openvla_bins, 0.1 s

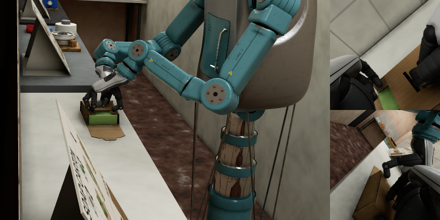R -198 -15 1717, -19 98 -10, 28 -5 -96, 20, tips 17 22 107, 17 71 107, 6 44 74. L -191 6 1623, -9 92 38, 96 -2 28, 34, tips 17 -14 109, 15 -81 111, 6 -43 75. Camera 549, 8 -95 -30

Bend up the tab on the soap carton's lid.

128 128 128 128 128 128 56 128 128 128 128 128 128 128 128 128 131 125 118 125 138 131 90 128 129 128 128 128 128 128 128 128
